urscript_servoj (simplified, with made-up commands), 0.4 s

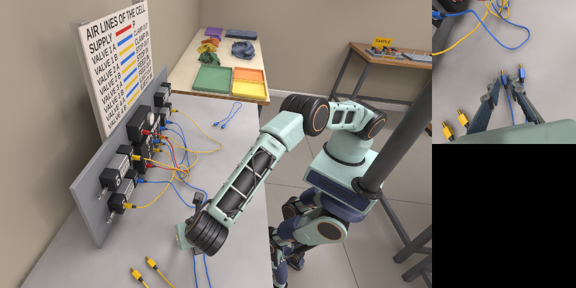R joints -71 67 19 57 -49 78 130, 282 568 24, 46 -27 -85, -51 -86 0, 25. Torso joints 389. Base. Camera 3 850 692, 46 -63 -62, -76 -64 8
servoj([-1.2305, 1.1726, 0.3287, 0.9882, -0.8513, 1.3580, 2.2690])
rq_move(209)
set_torso([0.389])
set_base([0.000, 0.000, 0.0000])

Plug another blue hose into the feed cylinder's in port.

servoj([-1.2303, 1.1800, 0.3293, 0.9792, -0.8481, 1.3621, 2.2625])
rq_move(229)
